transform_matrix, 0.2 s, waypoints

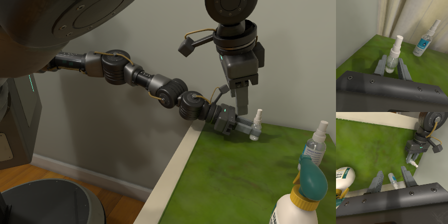R 567 -368 794, 35 13 -93, 41 87 28, 50. L 741 -278 634, 74 -63 -24, -65 -76 0, 30. Camera 263 -685 964, 37 82 -44, 91 -41 1
right matrix: -0.843 0.406 0.352 0.567 0.474 0.871 0.129 -0.368 -0.254 0.275 -0.927 0.794; gripper: 0.050
left matrix: 0.188 -0.645 0.741 0.741 -0.157 -0.764 -0.626 -0.278 0.970 0.001 -0.245 0.634; gripper: 0.030

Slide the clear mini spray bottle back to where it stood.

right matrix: -0.844 0.411 0.345 0.567 0.476 0.870 0.127 -0.368 -0.248 0.271 -0.930 0.794
left matrix: 0.188 -0.645 0.740 0.741 -0.158 -0.764 -0.626 -0.278 0.969 0.001 -0.246 0.635; gripper: 0.065
